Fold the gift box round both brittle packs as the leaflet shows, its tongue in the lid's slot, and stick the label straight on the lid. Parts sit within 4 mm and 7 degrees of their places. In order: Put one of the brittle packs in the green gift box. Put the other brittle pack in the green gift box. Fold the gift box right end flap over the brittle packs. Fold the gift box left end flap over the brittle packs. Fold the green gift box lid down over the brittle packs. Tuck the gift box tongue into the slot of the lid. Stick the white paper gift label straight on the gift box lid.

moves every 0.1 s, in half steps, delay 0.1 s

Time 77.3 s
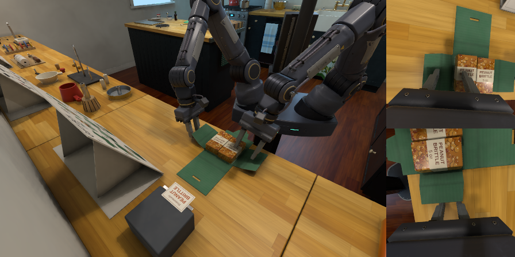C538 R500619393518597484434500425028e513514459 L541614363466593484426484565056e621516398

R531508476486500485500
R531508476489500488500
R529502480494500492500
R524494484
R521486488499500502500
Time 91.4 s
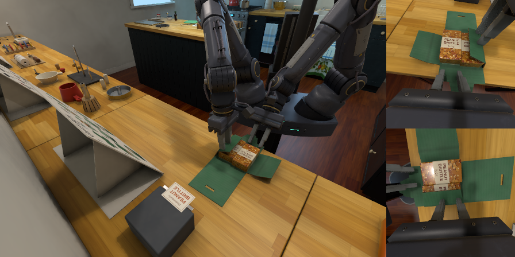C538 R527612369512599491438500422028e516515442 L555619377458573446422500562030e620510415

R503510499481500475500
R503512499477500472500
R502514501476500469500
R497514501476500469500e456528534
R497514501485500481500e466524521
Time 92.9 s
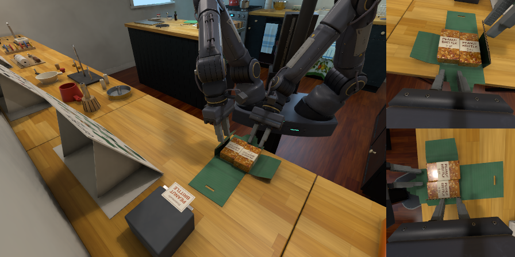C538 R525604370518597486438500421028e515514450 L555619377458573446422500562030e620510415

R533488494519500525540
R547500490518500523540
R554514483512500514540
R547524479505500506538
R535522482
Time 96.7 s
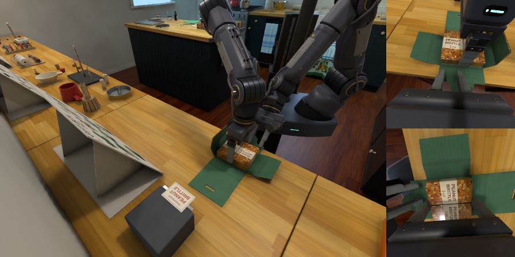C538 R537617366500600500438500422100e519518431 L555619377457573446422500562030e620510415

R497500501500500500514
hold
hold
hold
R502498501
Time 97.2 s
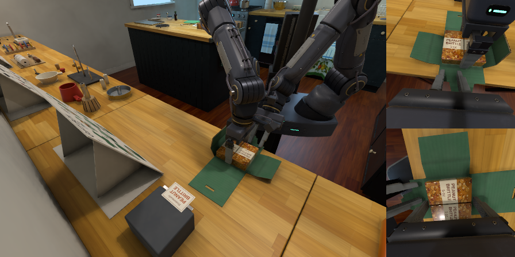C538 R537617367500600500438500422110e519518431 L555619377457573446422500562030e620510415

hold
R502496501
R502484501
R499466502
R489448507498500499500
R474440515497500497500
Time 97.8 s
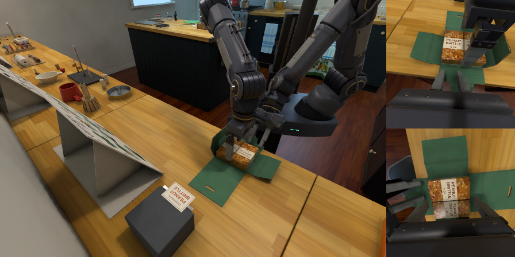C538 R536612367500600500438500422110e520517433 L555619377457573446422500562030e620510415

R447444521495500494500
R424456526496500492460
R422474534494500492460
R437496541492500491460
R458514533492500491500
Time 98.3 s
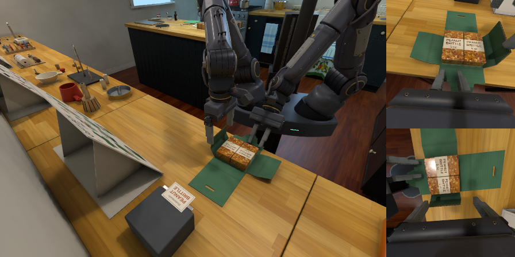C538 R520601374506600495438500422104e518513447 L555619377457573446422500562030e620510415

R477522520494500492460
R494518506497500497460
R508510496498500499460
hold
hold
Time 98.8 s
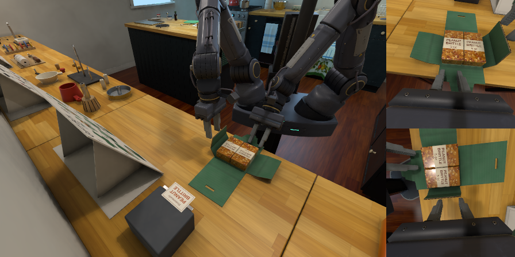C538 R517605377511599491438500422032e517512452 L555619377457573446422500562030e620510415

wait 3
R503500499
R501500498
hold
hold
R502500501
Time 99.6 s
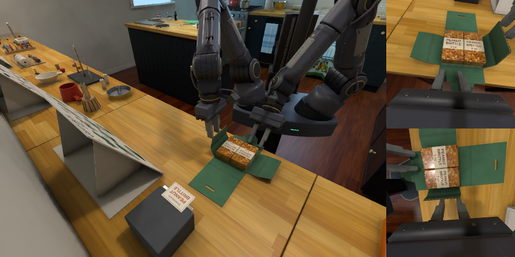C538 R517605376511599491438500422028e517513452 L555619377457573446422500562030e620510415

hold
R507500498
R513500492
R521502486
R529502480
R533504477
R529508480
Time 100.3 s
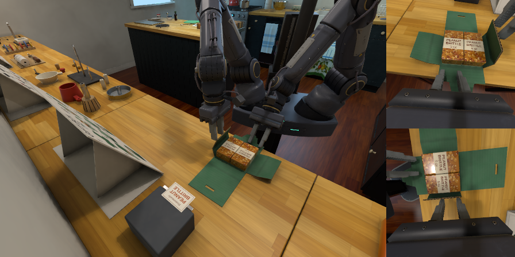C538 R521605373511599491438500422028e517513449 L555619377457573446422500562030e620510415

R524512483
R519518485
R514518488
R511518493
R506516494
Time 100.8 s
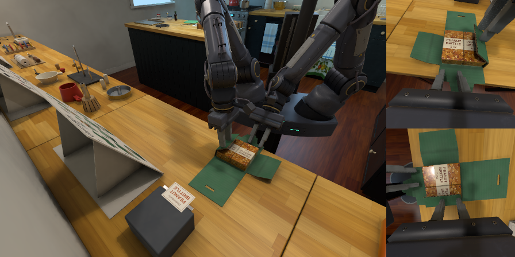C538 R527609369511599491438500422028e516515443 L555619377457573446422500562030e620510415

R504512495
R501508496497500495500
R500506500490500486500
R499508502482500477500e473508531
R498510506477500472500e464514539
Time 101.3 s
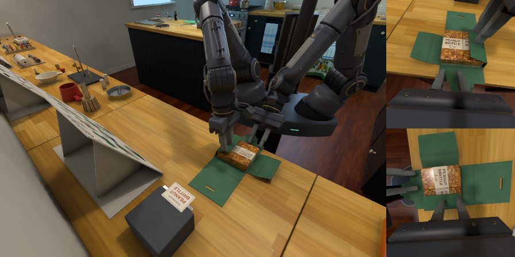C538 R528611368516598488438500422028e514516443 L555619377457573446422500562030e620510415

R496514507476500469500
R496518507475500467500
R496518507481500475500
hold
R496518505501500498500 L503520503
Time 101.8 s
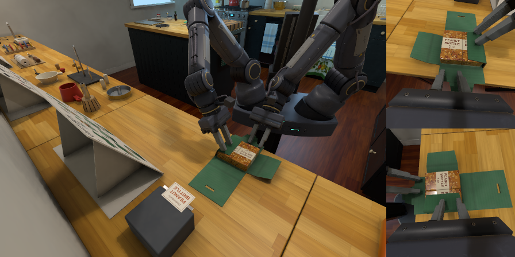C538 R528611368541585467438499421028e505520453 L555619377457573446422500562030e620510415

hold
hold
R493518508
R491516510
R488516511
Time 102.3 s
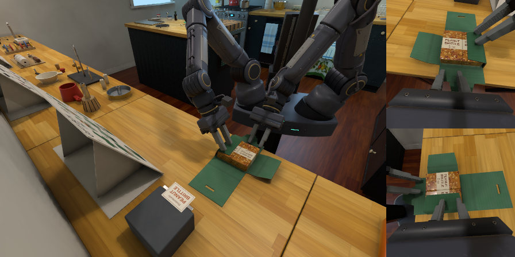C538 R527611368543584466438500421028e505521454 L555619377457572446422500562030e620510415

R490518512 L503516503
L501504503
L504490501508502496526
R496518507 L518482491516502495500
L533478477527500494500
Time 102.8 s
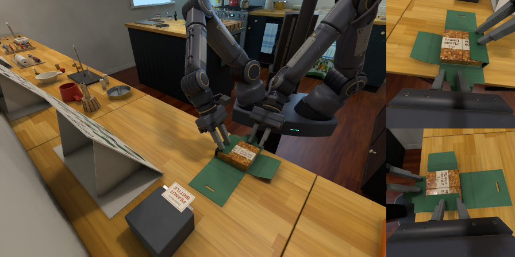C538 R526611369543584466438500421028e505521455 L555618377458574448422500563030e621509416

L539480470533502494500
L539482468535504496500
L536488465534504498500
L533494462535504503500
L529500457534506506500
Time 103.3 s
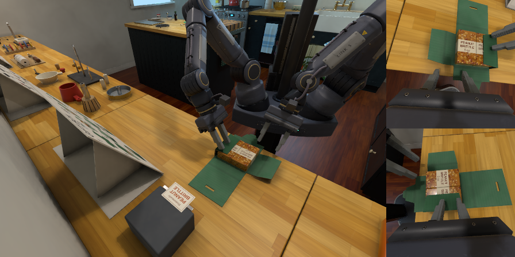C538 R526611369542584466438500421028e505521455 L564614370461587472423485562056e643509399

L524506451530506510500
L503508451520504509500
L481506454511502506500
L472504476503500503500
L475502492
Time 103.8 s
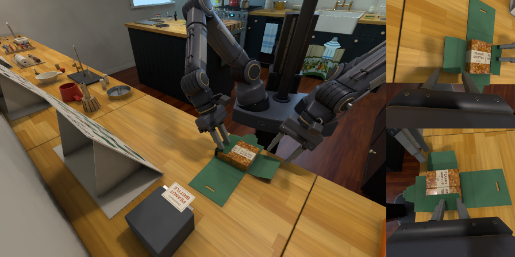C538 R526611369542584467438500421028e505521455 L567614357454589493427466559056e657520379

L480496502
L486490506
L486480510497500501500
L483472514497498503500
L474466521493498502500
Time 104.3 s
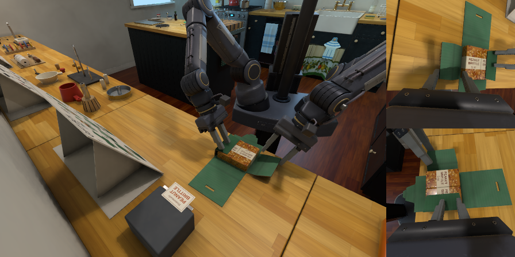C538 R526611369542584467438500421028e505521455 L562613357453588493426466559056e653520379

L468464528487498502500e476474534
L462468532480496502500e466468548
L465476531476494503500e455464561
L462486532470492503500e440462577
L460492533467492504500e427466590
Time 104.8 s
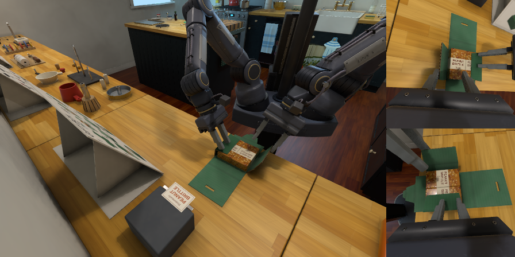C538 R526611369542584467438500421028e505521455 L554605363452585479425473560056e646513390

L459502537465494504500
L462512534465496504500
L470520528470498501500
L478522522475498498500
L484524516482500496500
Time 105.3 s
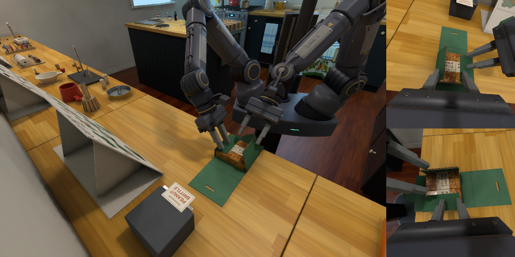C538 R526611369542584467438500421028e505521455 L544606370452574452422490562056e625507417

L490522512491500495500
L496518507497500495500
L501514504499500496500
L501508503
hold
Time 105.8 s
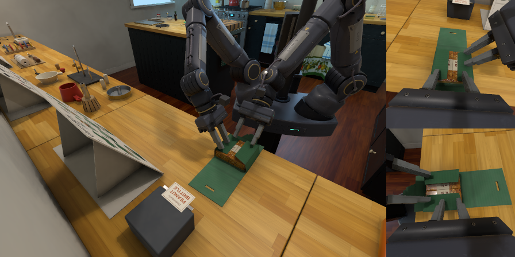C538 R526611369542584467438500421028e505521455 L542610373456570444422500562056e616510424

hold
R501518503 L503504499
R502518501 L505504497
L508504496
R504518499 L508504496
hold
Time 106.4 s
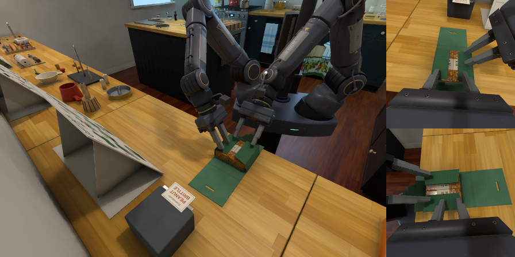C538 R526611369542584467438500421028e505521455 L543610373456570444422500562056e616510424

R503516499
R496508499505502504500
R488496492508502509540
R476480471512500514540
R470466449519498521540
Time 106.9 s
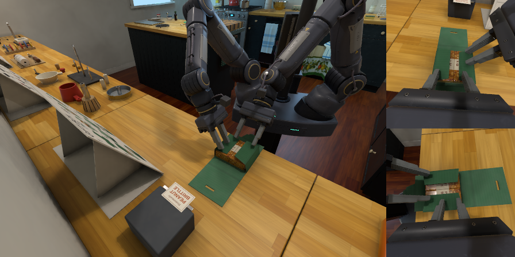C538 R525611368540586469438501422028e506520453 L543610372456570444422500562056e617510424

R482472425522498524540
R491490409523500526540
R489506404523500526534
R478512405524500529500
R470528423523500526500
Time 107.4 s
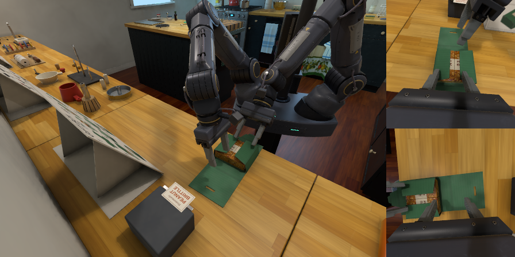C538 R519607348521597488438503421073e510526430 L543610372456570444422500562056e617510424

R468540442520500523500
R474536464514500517500
R483522482507500511500
R489510494
R498504499
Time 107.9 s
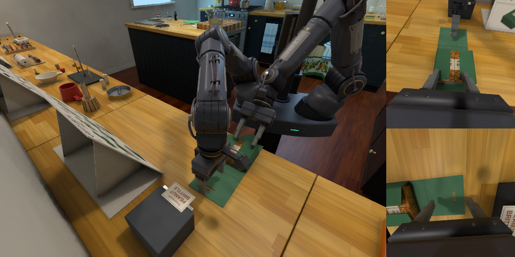C538 R512615334504600504438505422079e517539408 L543610372456570444422500562056e617510424

hold
hold
hold
L503508503
L503512503
R502504501499498502500 L504512501
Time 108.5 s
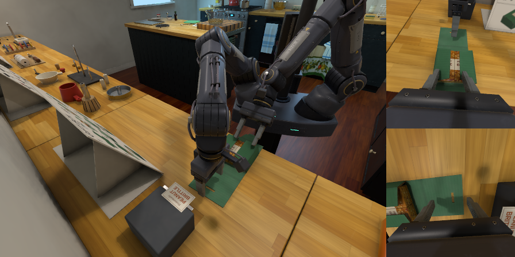C538 R511615334503600504438505422079e517540408 L543610372456570444422500562056e617510424

R502512501499496502500 L506508500503502499509
R504522501500494500500
R503526503 L507506498
R501522503500498500500
R499516502
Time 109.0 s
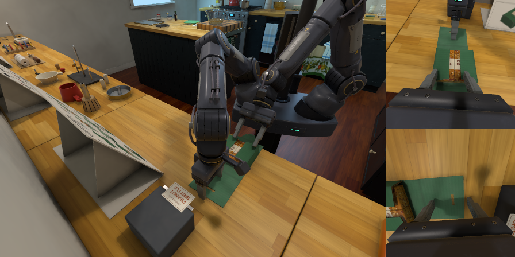C538 R512620334503600504440505420079e516541407 L543610372455571445422500563064e616510424

R501508503
R501506503 L507508498
L507512498
L508514496
R505504510 L508514496
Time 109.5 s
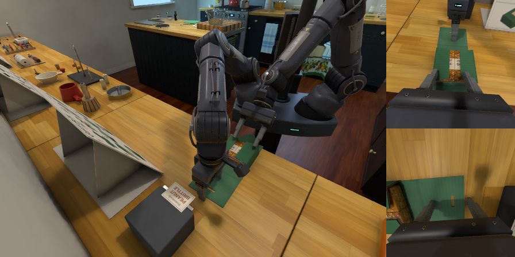C538 R511621334502600503440503420079e516541407 L543610372455570445422500563064e616510424

R512498516
R514478517
R513454512 L507510498502498501500
R516444516
R520446517
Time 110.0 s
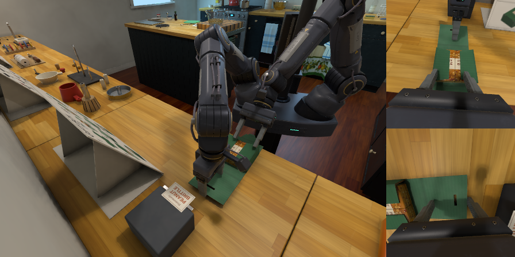C538 R512616336502600503440503420081e516538410 L543611372455570444422500563064e616510424

R524446522
R527446527
R530452532
R531458533
R528468532
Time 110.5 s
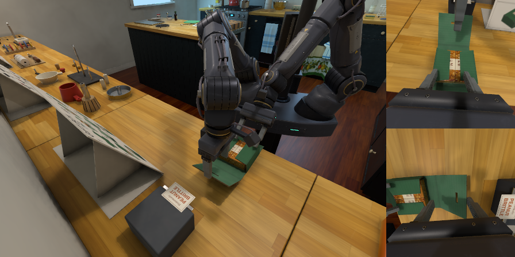C538 R516602341501600502440503420080e518529416 L543611372456570444422500562065e616510425

R516476524
R508488513
R505494504
hold
hold
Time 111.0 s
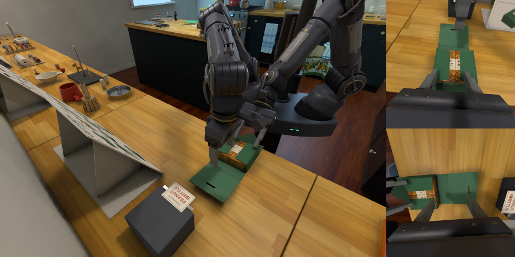C538 R520598346502600504440504420079e519525421 L543611372456570444422500563065e616510425

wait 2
R495502488499500502460
R487506475499500502460
R475512459497500501460
R466516447497502501460
R460518441497502503460
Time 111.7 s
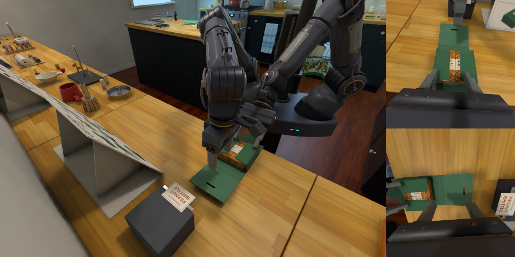C538 R517599341502600503440503420064e519529416 L543611372456570444422500562065e616510425

R460520441497500503460
R463528444497500503462
R469536452497502503500
R481544469
R489552482
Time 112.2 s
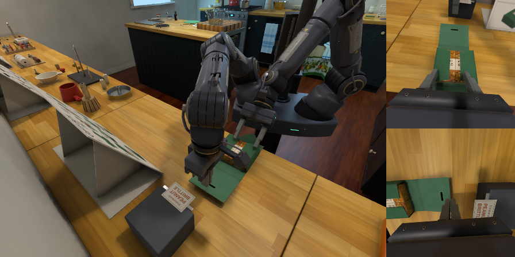C538 R507606326500600501439501421000e521544402 L544611372456570444422500562065e616510425

R496554492
R501552498
R506536506
R509518511
R509500511
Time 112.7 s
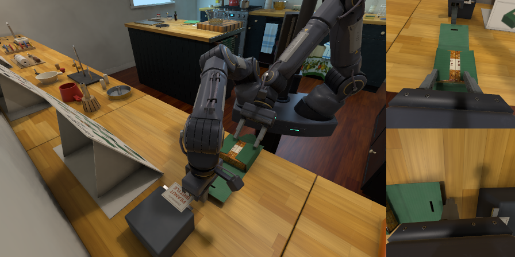C538 R505620323500600501439500421000e520550399 L544611372456570444422500562065e616510425

R508490509
R506480506
R508470507
R511460512499500497500e493480517
R516452516495500494500
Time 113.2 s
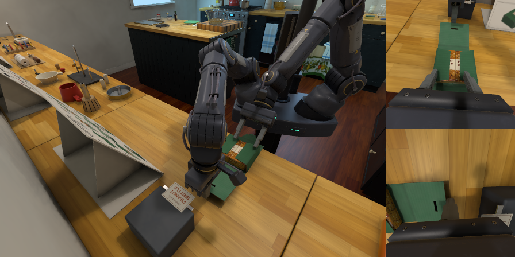C538 R507617325499600500439500421000e519546402 L544611372456570444422500562065e616510425

R519442521491500489500
R521440526488500484500
R515458517492500487500
R506484508
hold
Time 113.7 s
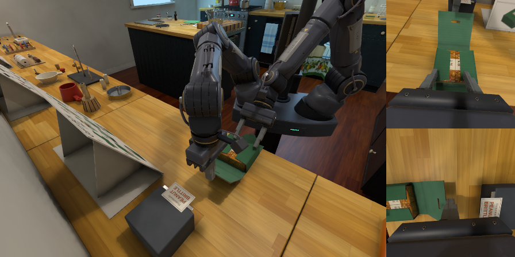C538 R510603330509599493439500421000e515537412 L543611372455570444422500562065e616510425

R504500501500500500500
hold
R504498501
R505496504498500499500
R514480517492500491500
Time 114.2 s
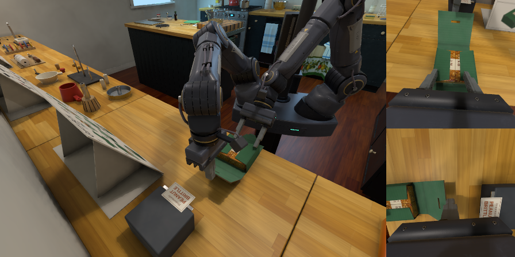C538 R510603330509599493439500421000e515537412 L543611372455570444422500562065e616510425

R524464531487500481540
R531462541487500475540
R534466546490500472540
R534474546494502467540
R534480546497502463536
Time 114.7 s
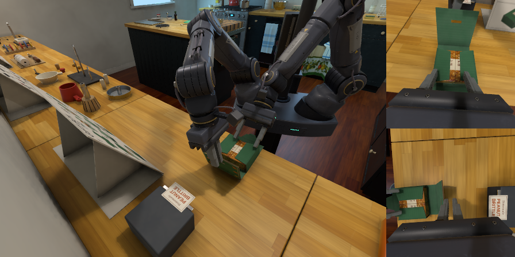C538 R516596338526595484439503421016e510530425 L543611372455570444422500563065e616510425

R535492543497504455500
R531506535499506449500
R521516528509510446500
R513524519518510445500
R507544511525510449500
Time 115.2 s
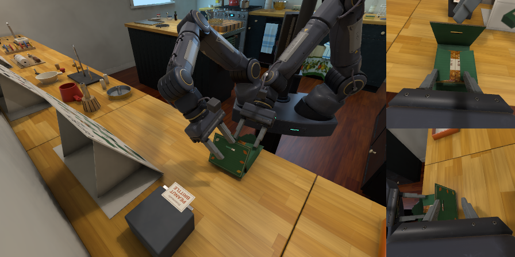C538 R524596348562576481441529425052e500533434 L543611372455570444422500563065e616510425

R504564508532510453500
R504572508529508463500
R506566508523506474500
R507548511516502484500
R510524509506500494500
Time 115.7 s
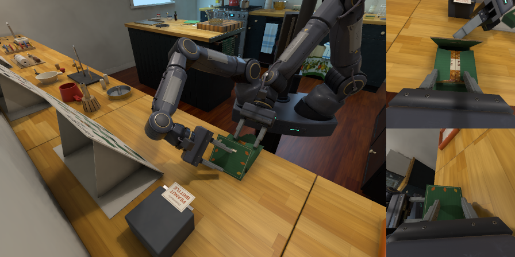C538 R525611350586551490454566441052e491553427 L543611372456570444422500562065e616510425

R508508509503500499500
R509502511
R512496514498502499500
R517488518491504501500
R519484519478504510500
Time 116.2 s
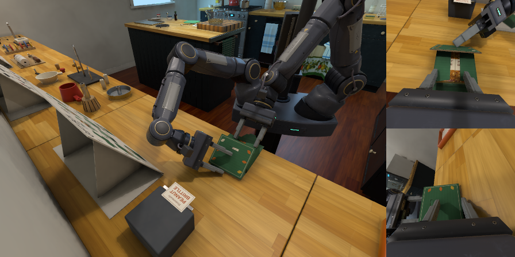C538 R526614352587548490456569443053e490554428 L544611372456570444422500562065e616510425

R519488521467504517500 L503510499
R517496520467502519500
R515502517471500518500
R513504512484498512500
hold
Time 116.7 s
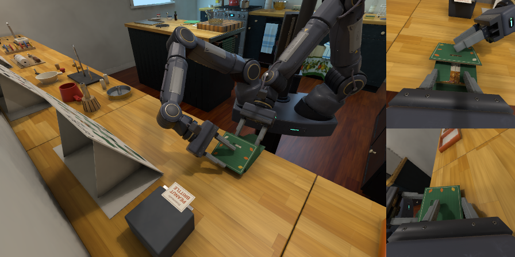C538 R528611355579554471444545430053e489544441 L544611372456570444422500562065e616510425

hold
hold
R505508506490504512500 L503512499
R503504505484508518511 L503514499
R502504507487506515500
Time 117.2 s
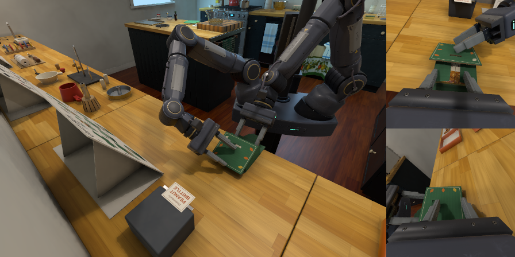C538 R528610355578554468443540429052e489543443 L544611372456570444422501562065e616510425

hold
hold
hold
L503514499
R510508507501496503500
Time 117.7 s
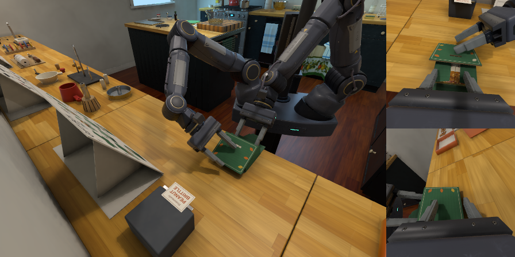C538 R528610355574556462438533429063e490540446 L544611372456570444422501562065e616510425

R508514507509496497500
R506518506518496491500
R507520504518498489500
R507518504513498492489
R507516504508498496500
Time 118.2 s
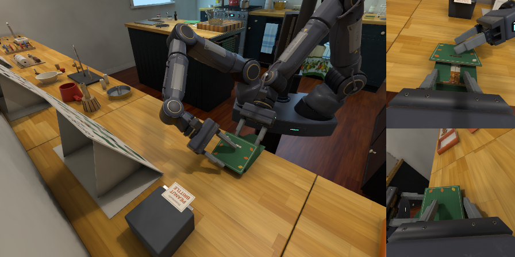C538 R528611355578553468442545433063e489543443 L544611372456570444422501562065e616510425

hold
hold
hold
R510510509
hold
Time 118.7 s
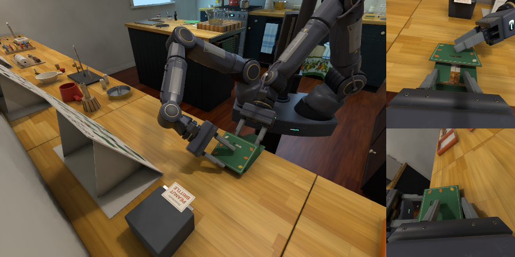C538 R527612355580551469443549434053e489545442 L544611372456570444422501562065e616510425

R513508512498496508500
R514506515
R514506515498496508500
R513506511
hold
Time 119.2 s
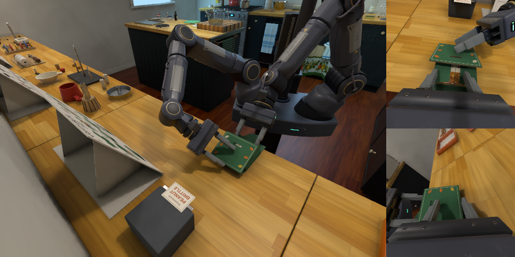C538 R528611355578553467441547434053e489543443 L544611372456570444422501562065e616510425

hold
R506506502512494495500
R500504494523492488500
R495504488528494484500
R495504490528494484500
